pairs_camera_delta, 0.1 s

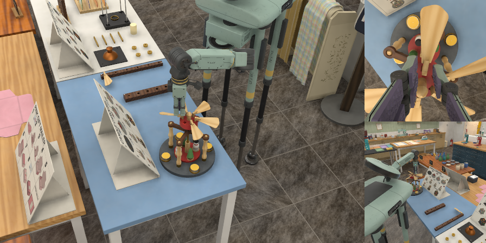R -10 -49 1715, -1 73 68, 5 -68 73, 21. Base. Camera 1430, 2 -72 -70

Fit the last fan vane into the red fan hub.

position x=+1 y=-8 z=-9 rotation rx=+0.0 ry=+0.0 rz=-0.1 | base forward=+0 left=+0 turn_left=+0.0
